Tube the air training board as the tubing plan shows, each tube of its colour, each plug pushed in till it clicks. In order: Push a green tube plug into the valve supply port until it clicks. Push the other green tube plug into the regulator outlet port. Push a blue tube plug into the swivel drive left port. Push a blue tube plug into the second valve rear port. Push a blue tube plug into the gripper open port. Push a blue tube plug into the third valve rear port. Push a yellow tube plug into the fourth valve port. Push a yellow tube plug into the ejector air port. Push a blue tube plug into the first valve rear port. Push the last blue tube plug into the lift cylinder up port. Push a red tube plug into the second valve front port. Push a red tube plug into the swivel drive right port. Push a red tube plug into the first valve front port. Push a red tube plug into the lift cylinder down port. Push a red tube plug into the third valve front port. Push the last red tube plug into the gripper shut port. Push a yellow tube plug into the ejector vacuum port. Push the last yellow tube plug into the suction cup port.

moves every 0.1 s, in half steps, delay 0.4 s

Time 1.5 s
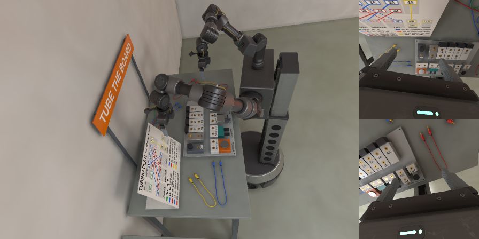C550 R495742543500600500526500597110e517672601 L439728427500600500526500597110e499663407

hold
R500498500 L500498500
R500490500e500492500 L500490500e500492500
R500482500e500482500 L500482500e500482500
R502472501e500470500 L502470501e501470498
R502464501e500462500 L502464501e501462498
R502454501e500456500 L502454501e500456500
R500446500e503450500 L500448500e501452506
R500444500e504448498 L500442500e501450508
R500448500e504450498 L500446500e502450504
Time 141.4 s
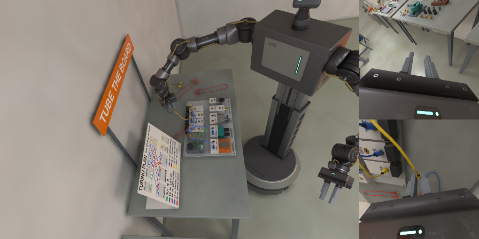C550 R433779507517598505404518479012e463681531 L602750323450545426453558566028e696737401

R632470554448512496500
R640482530452510497500
R647494501457510500500
R646498475460512500500
R637506451463516500500
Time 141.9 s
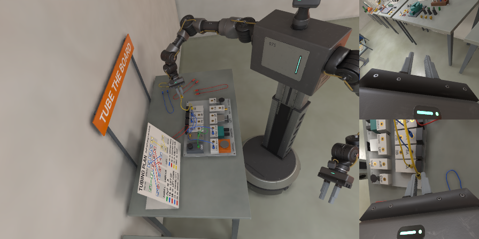C550 R457766523520585452402513483012e485671587 L602750323450545426453559566028e696737401

R627516435468520499500
R605534434478522503500
R579552445491524508500
R546566469500522510500
R520572490504518511500
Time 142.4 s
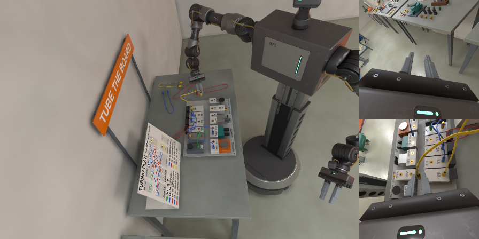C550 R490767515513566426401509491012e495666597 L602750323450545426453558566028e696737401

R503564502504510508500
R500548503504506505500
R497526500e490522483
R500512500
hold
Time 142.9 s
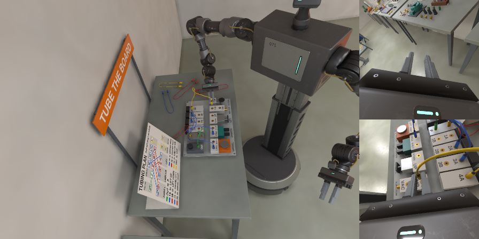C550 R501782508496565424400501506012e489683588 L602750323450545426453558566028e696737401

hold
hold
hold
hold
R501504496504500501500
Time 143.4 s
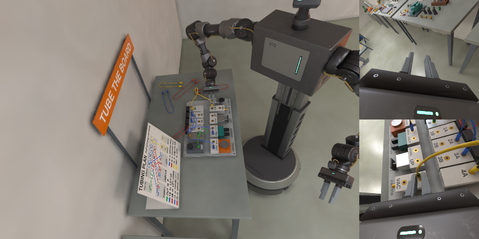C550 R501785508494565425400500508012e488686586 L602750323450545426453558566028e696737401

R500508493507500500500
R502510491507500500500
R501510496
R500510497
R499512502
R499516502
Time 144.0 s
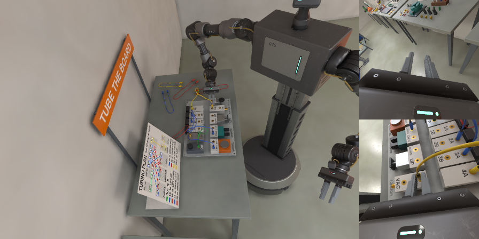C550 R501786507494568427400500508012e487686585 L602750323450545426453558566028e696737401

R499522502
R497526500504500498500
R497502500503500500500
hold
hold
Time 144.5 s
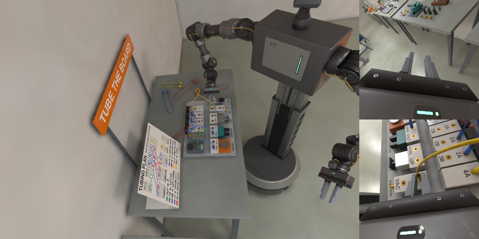C550 R501787507494567426400499508012e487687585 L602750323450545426453558566028e696737401

hold
R501500498500500500500
hold
R501498498501500498500
R502490497
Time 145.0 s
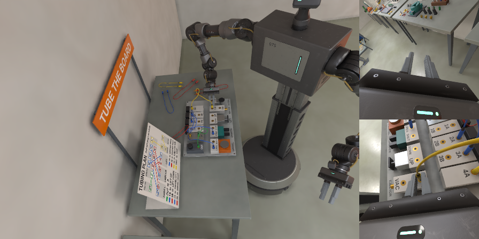C550 R501787507494568426400500508012e487687585 L602750323450545426453559566028e696737401

R504486498
R503488500
hold
hold
R500500500
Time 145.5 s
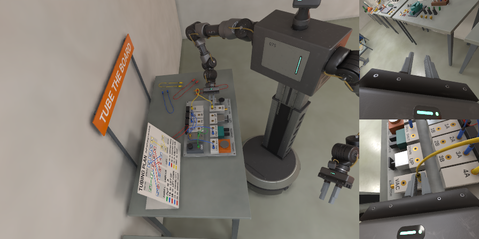C550 R501786506494568427400500508012e487686586 L602750323450545426453559566028e696737401

hold
hold
hold
R499502502504500501500
R496506505507500500500
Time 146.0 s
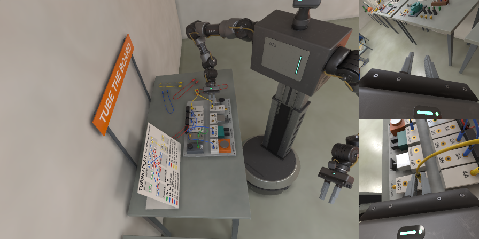C550 R501785506494568427400500508012e487685586 L602750323450545426453558566028e696737401

R496508505
R499508502
R502508501
R502510501
R502512501
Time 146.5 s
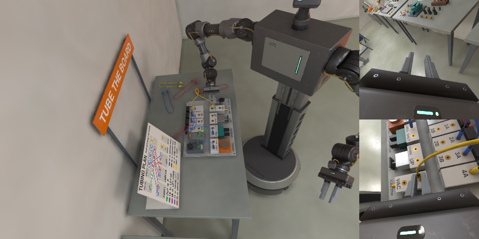C550 R501786507494570429400500508012e487685586 L602750323450545426453558566028e696737401

R500512500
R500512503
R500514503
R500516503
R500516503
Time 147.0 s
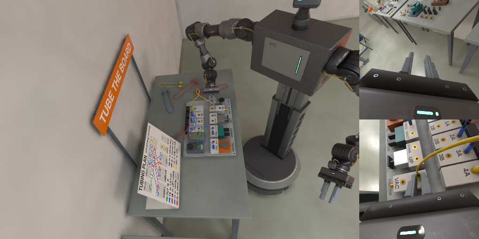C550 R501788507494570429400499508012e487687585 L602750323450545426453558566028e696737401

R500520503
R500522503
R500520500
R499500502503500500500
hold
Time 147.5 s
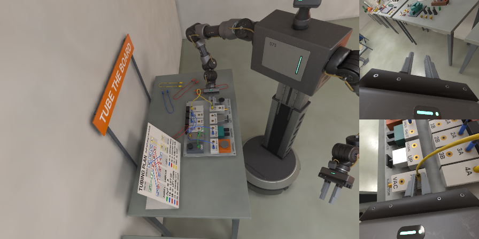C550 R501790507494569428400499508012e487688584 L602750323450545426453558566028e696737401

hold
hold
hold
hold
R500502503503500500524
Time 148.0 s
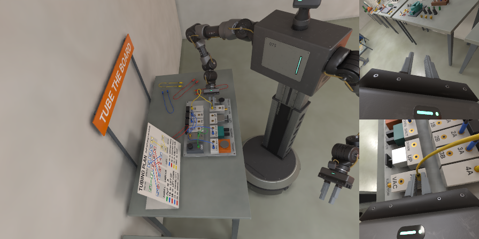C550 R501791507494569428400500508012e487689584 L602750323450545426453558566028e696737401

hold
hold
R500500500
hold
hold
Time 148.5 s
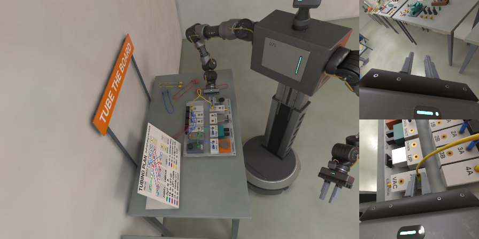C550 R501791507494570429400500508017e487689584 L602750323450545426453558566028e696737401

R500490503
R502472514
R502448527503500500500
R501424538507500500500
R502410541518500499500
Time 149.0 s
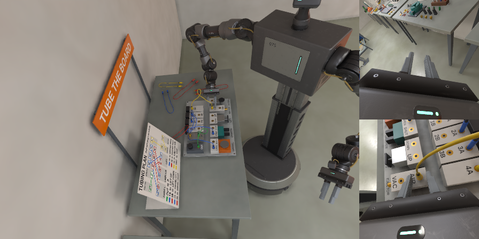C550 R501791507494570429400500508036e487689584 L602750323450545426453558566028e696737401

R504406538532500497500
R506418529541498496500
R503434522541498496500
R501452518534498498500
R498466513527500498500
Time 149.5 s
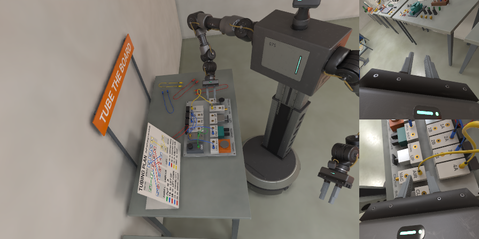C550 R501772516495578438400500508036e495668596 L602750323450545426453559566028e696737401

R497480510518500499500
R496490505
hold
R500500500
hold
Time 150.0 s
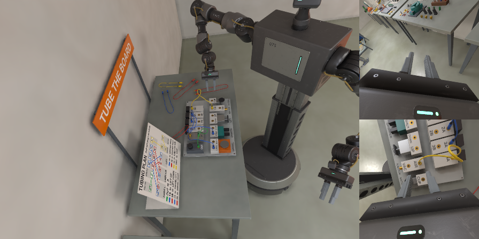C550 R502760520497592460400500507036e499661600 L602750323450545426453558566028e696737401

hold
R494502498500500503500
R477506498501498508500
R448510496502494517500
R416514492505488526500
R385516486508486536500
R358514483512484544500
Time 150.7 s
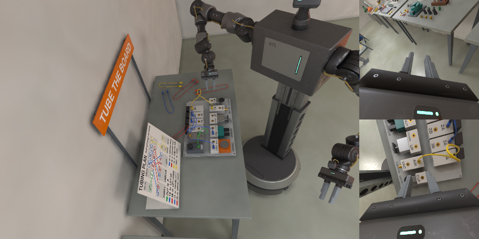C550 R501760520496592462400499507036e498661599 L602750323450545426453558566028e696737401

R332508481516484552500
R312500481520482560500
R299488481525484564500
R286476484531488566500e463550452
R286466492537494563500e466562449
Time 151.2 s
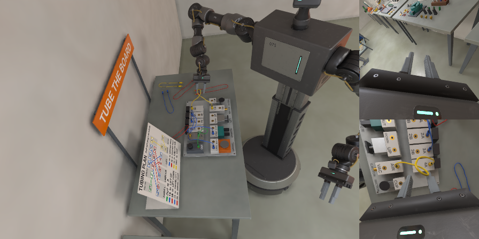C550 R475764518475591466404471495036e492667594 L602750323450545426453558566028e696737401

R292462506544502561500e468568446
R308456526547510553500e474568445
R326458549552520544500e478572443
R361468565552530531500e485578441
R406482565540538517500e492580441
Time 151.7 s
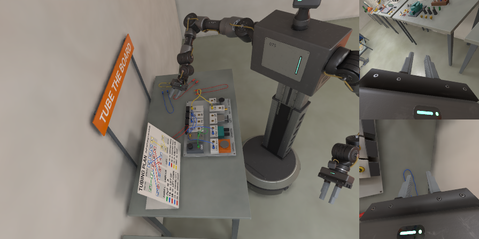C550 R425759515434573483432432472036e483679583 L602750323450545426453558566028e696737401

R450500560525544506500e501580448
R482518564515548496500e509578452
R506534575515548486500e514574455
R524542588522542477500e518566463
R538548599530536467500e520560470
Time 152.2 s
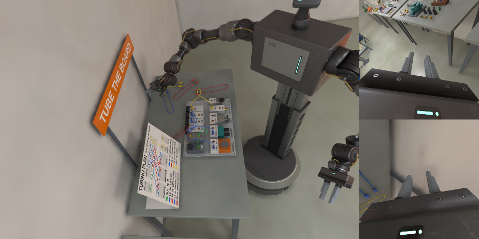C550 R390752527419553523442430458036e480697569 L602750323450545426453558566028e696737401

R550550603531530458500e521552478
R561552599528526453500e522546481
R570552590522522451500e522540484
R571550576516518455500e521534488
R569546562514516458500e520530490
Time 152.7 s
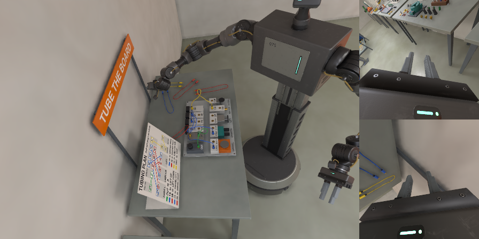C550 R393761548443558558419449471036e484713561 L602750323450545426453558566028e696737401

R560538547509512464500
R546528535506510472500
R533520522504506481500
R517510510
R508502503501502496500
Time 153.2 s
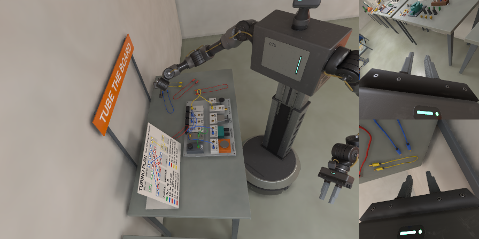C550 R408772565474563573403485479036e488720558 L602750323450545426453558566028e696737401

hold
hold
R500500500
R499502502500500500492
R500520507
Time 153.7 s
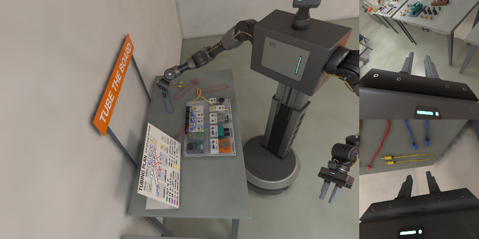C550 R416777571488564576401500484036e490723557 L602750323450545426453558566028e696737401

R496544515
R498570523
R496584529
R497586528497500500500
R495578524
R498562513
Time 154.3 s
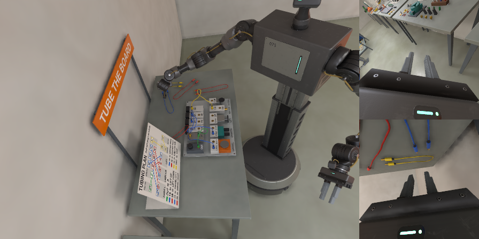C550 R415782572488564576401501484028e488722556 L602750323450545426453558566028e696737401

R498548506
R500528500
hold
hold
hold
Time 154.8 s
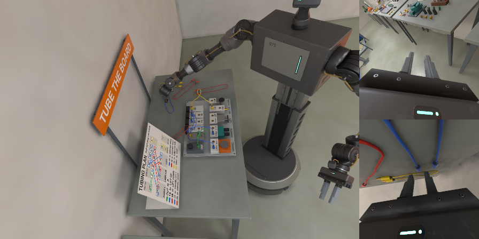C550 R415801578488564576401500485028e484722543 L602750323450545426453559566028e696737401

hold
R498500499500500500472
hold
hold
hold
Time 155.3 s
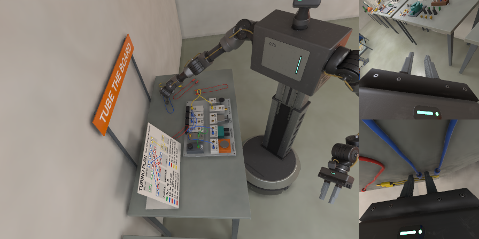C550 R415803578488564576401500484028e484722541 L602750323450545426453559566028e696737401

hold
hold
hold
hold
R502480501
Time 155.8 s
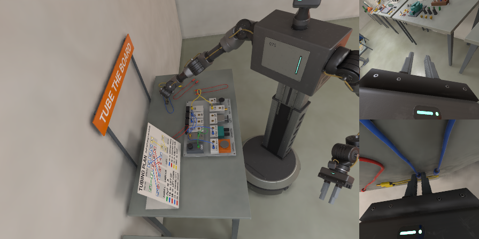C550 R414803578488564576401500484012e483722541 L602750323450545426453558566028e696737401

R500454500
R499422502499500502500
R502404491496502505500
R510402457487506518500
R517414418474510531500
R521438388463516542500
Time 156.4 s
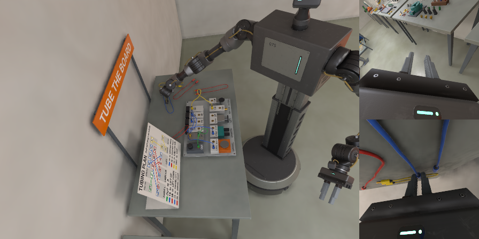C550 R414798578488564576401500484012e486721551 L602750323450545426453558566028e696737401

R523458377455522546500
R523472367451524545500
R521476363449526544500
R519476364447526540500
R520476360442526537500
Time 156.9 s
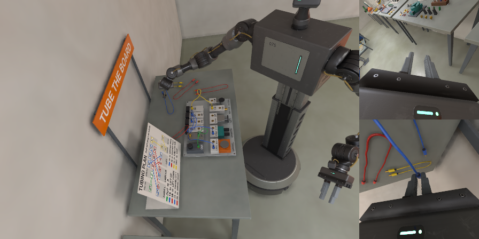C550 R417778561477574563403475494012e498731558 L602750323450545426453558566028e696737401

R525478361440526533500
R528480363441526528500
R531478366439528524500
R534476368436528522500
R548472373434526518500
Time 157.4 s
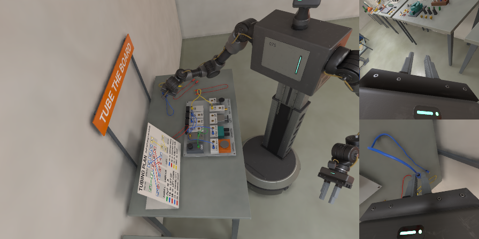C550 R422772528459585534420449532012e510744545 L602750323450545426453559566028e696737401

R563466383435526513500
R581466393438524509500
R593474403441522505500
R610494427455516504500
R615512454469510502500e571512581
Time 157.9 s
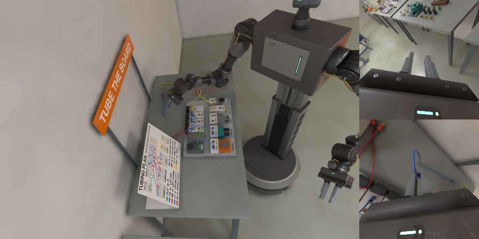C550 R430767498447585502440461570012e520751532 L602750323450545426453559566028e696737401

R598524476483504500500e528498619
R570526487490502500500e490484613
R551522489496500499500e451468608
R548522486496498499500e409446614
R552526481e367416603
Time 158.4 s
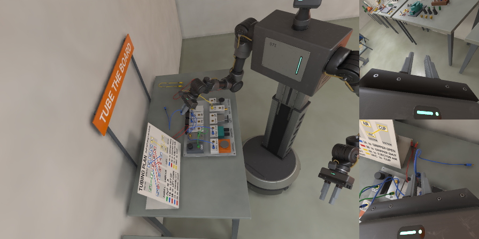C550 R456763476441577475455494589012e542757536 L602750322450545426453558566028e696737401

R534534488497500500500e332390584
R516546489e345392533
R510558487e389420494
R500554490501500498500e425446483
R480552487e483494482
